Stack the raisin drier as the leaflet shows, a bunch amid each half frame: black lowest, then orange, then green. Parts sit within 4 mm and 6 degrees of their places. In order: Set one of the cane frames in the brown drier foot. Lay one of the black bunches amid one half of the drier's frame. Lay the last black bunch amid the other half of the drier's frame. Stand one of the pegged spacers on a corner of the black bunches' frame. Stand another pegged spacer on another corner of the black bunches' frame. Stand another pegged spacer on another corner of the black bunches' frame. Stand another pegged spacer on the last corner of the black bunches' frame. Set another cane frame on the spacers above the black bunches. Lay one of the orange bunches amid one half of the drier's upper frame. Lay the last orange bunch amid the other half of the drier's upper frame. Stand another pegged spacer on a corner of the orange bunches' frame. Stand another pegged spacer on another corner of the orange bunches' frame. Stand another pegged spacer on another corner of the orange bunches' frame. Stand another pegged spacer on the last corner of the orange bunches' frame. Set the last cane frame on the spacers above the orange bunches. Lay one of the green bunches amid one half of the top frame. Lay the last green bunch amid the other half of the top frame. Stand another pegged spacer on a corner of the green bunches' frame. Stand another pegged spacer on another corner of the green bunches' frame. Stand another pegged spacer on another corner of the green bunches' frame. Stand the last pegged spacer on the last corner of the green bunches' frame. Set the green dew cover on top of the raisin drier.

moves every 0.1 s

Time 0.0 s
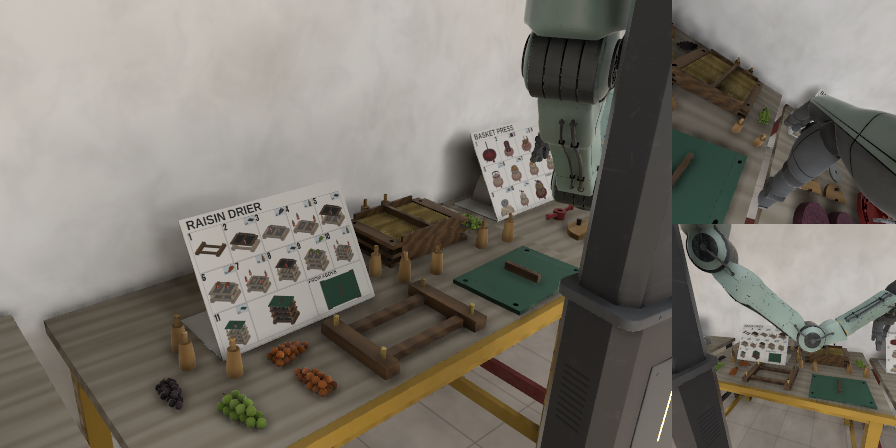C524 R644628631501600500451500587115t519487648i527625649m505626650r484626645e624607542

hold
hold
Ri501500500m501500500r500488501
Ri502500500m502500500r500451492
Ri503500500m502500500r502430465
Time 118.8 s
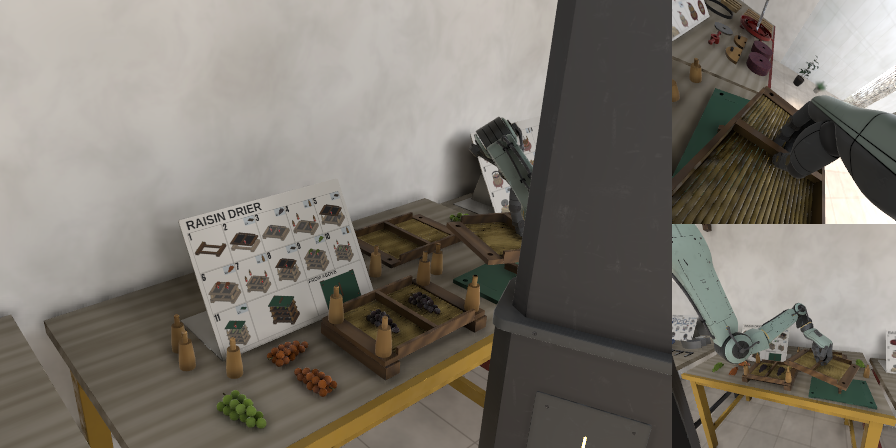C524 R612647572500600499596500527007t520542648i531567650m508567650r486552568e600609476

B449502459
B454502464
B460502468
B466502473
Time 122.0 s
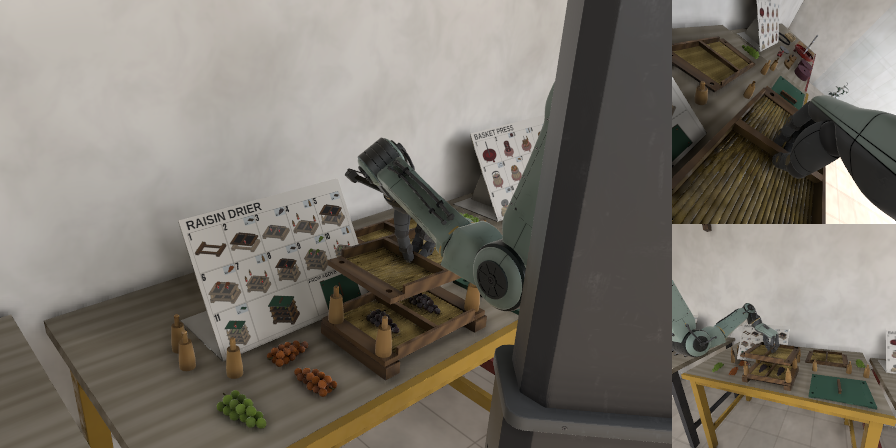C524 R542647543501600499580500560007t520541648i531567650m508567650r486552568e567609449

R500500500
hold
hold
R495505499502498499500
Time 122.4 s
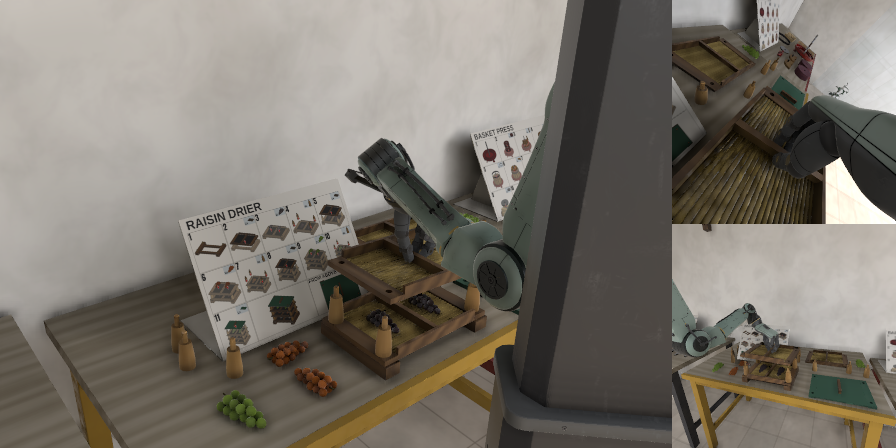C524 R542648543501600499580500560007t520541648i531567650m508567650r486552568e567609449

R491511498503497498500
R493514498502497499500
R497513500
R500510500500500500500
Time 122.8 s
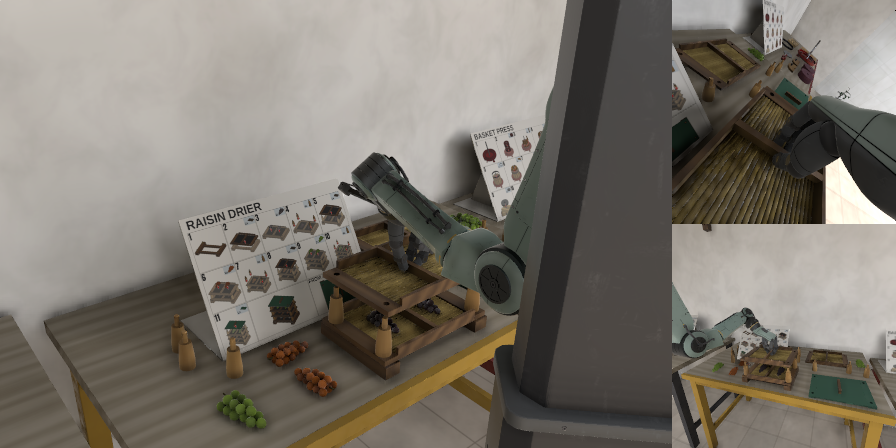C524 R539653543502600502577497563007t520541648i531567650m508567650r486552568e567609447

R500505500
R500502499
hold
Rt500517495i498490496m500492496
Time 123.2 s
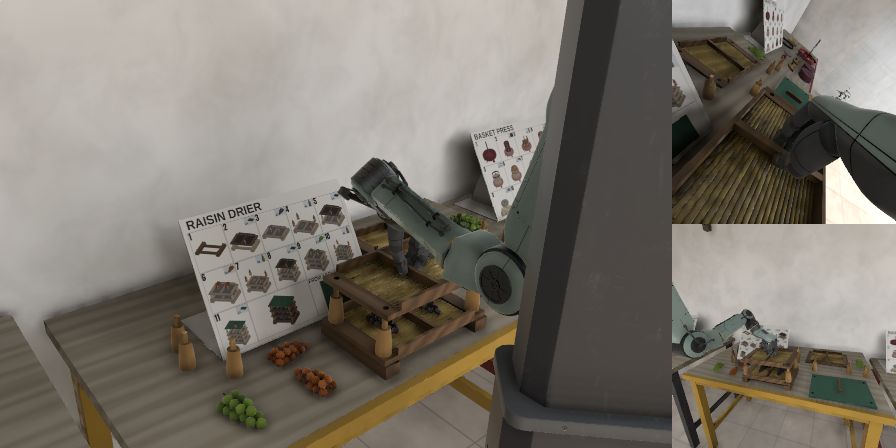C524 R539655543503600502577497563007t520541648i531567650m508567650r486552568e567609447

hold
hold
R501501500
R501503500501500501500
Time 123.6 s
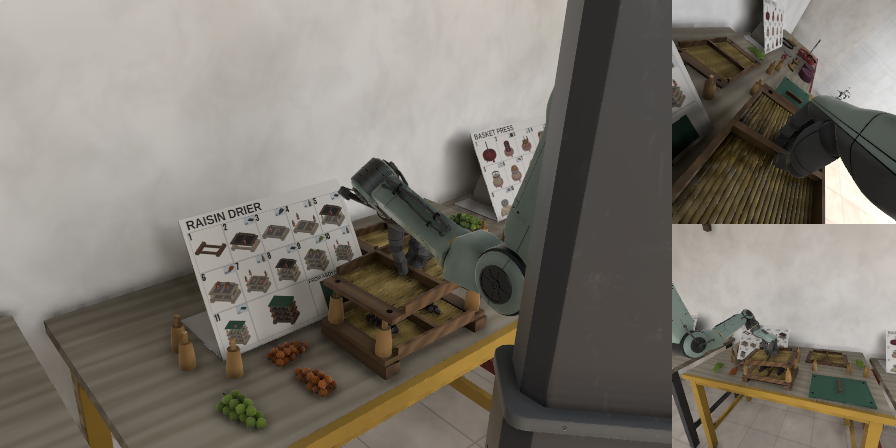C524 R539655543502600502578497563007t519541649i530566650m509567650r486552568e567609447

R501504500
R501504500
R500505500
R500506500
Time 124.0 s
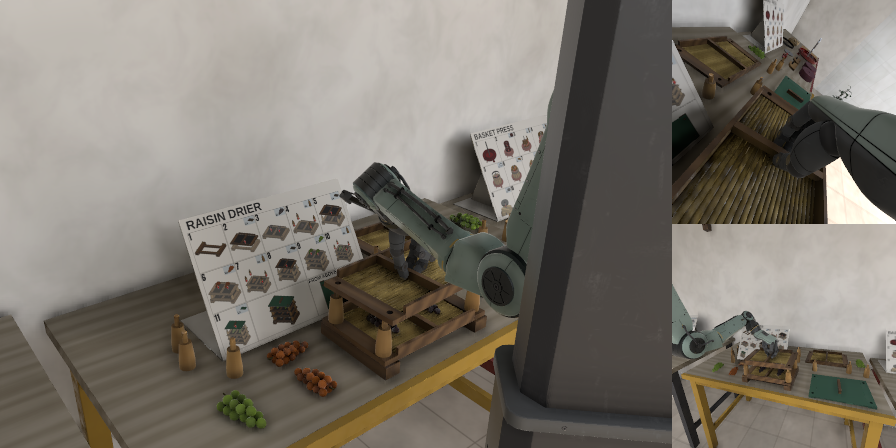C524 R539657543501600503578497563006t519541649i530566650m509567650r486552568e568609446

R500507500
R500499500t502517495i498492497
hold
hold
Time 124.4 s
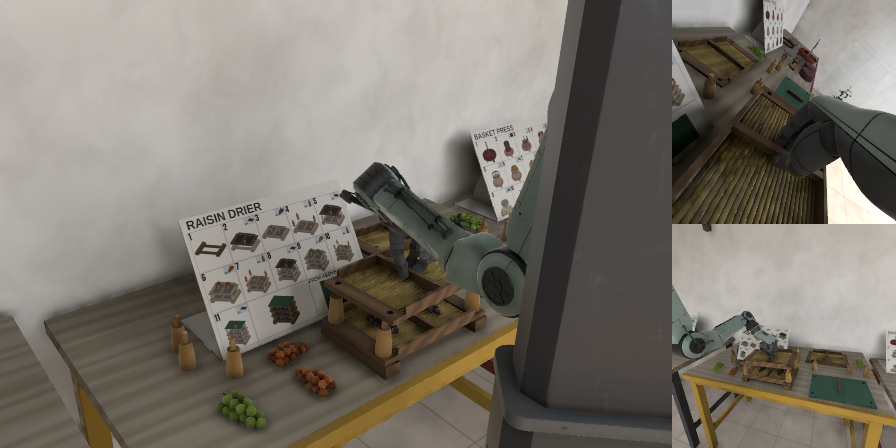C524 R539657543501600503578497563007t519541649i530566649m509567649r486552568e568610446

hold
hold
hold
hold
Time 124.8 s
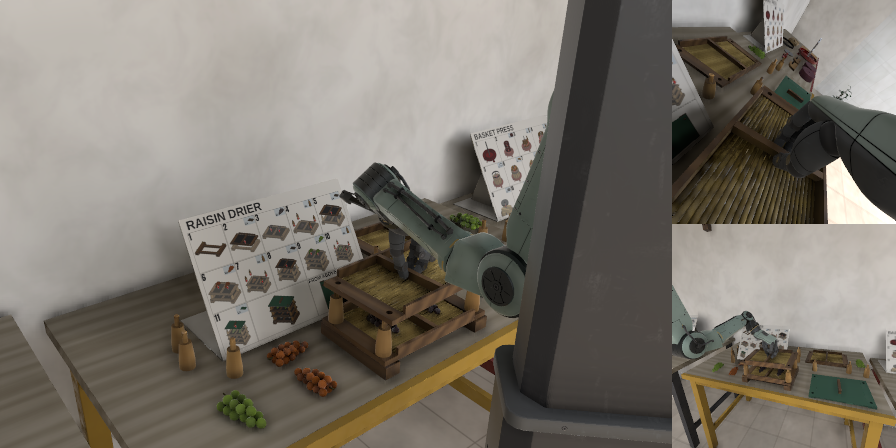C524 R539657543502600503578497563007t519541649i530566650m509567649r486552568e568610446

Rt503518494i499492497m499492497
R500498500
R499497500500501500500
R499497500500503500500
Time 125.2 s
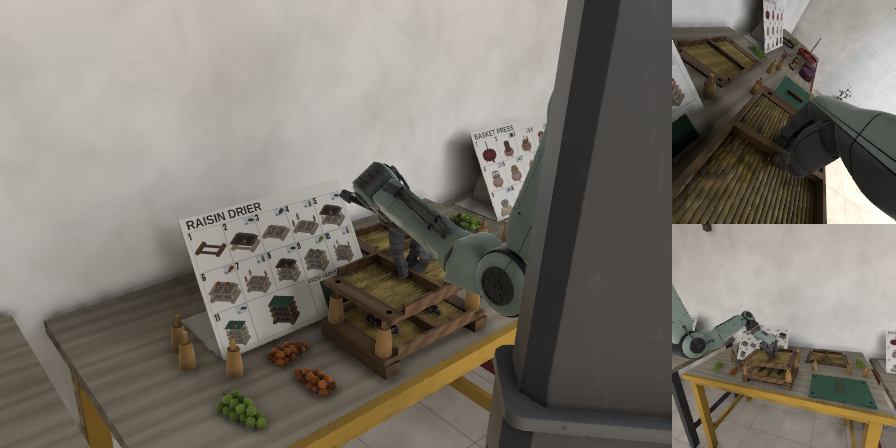C524 R539657543502600503578497563007t519541649i530566650m508567650r486552568e567609446

R499499500500505500500
R499502500
R500505500
R501505500
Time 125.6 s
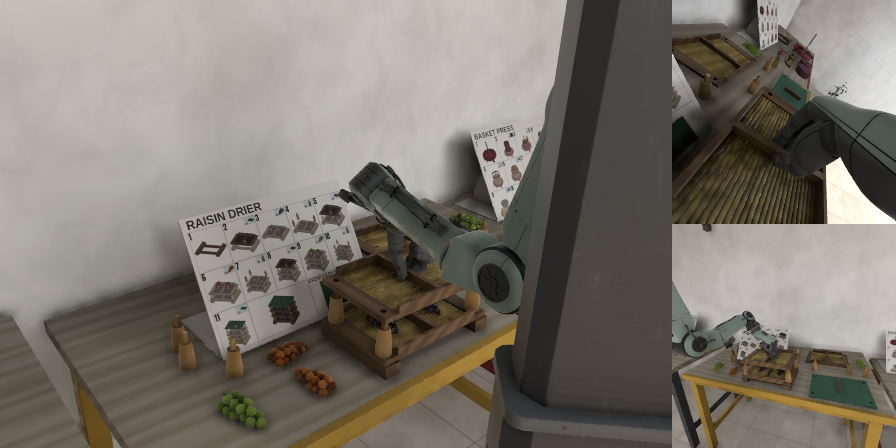C524 R539658543502600503581497559007t519541649i530567650m508567650r486552568e566609448

R501505500
R500505500
R500505500
R500505500
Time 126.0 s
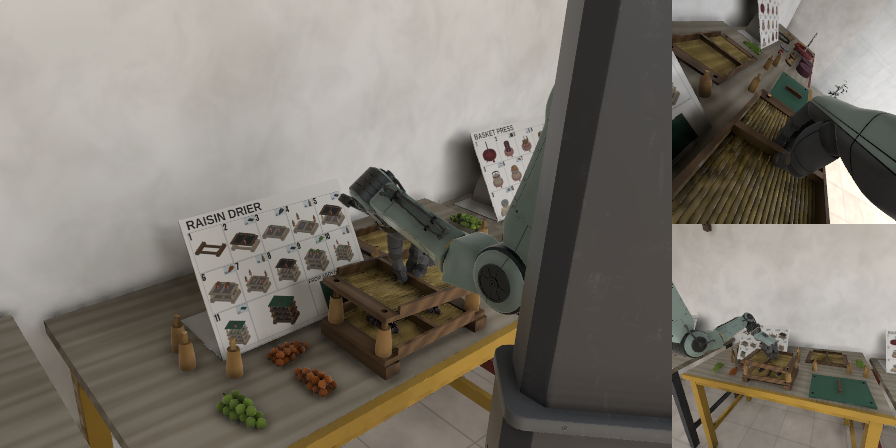C524 R539660543502600502581497559007t519541649i530567650m508567650r486552568e567609448

R500506500
R501508500
R501499500
hold
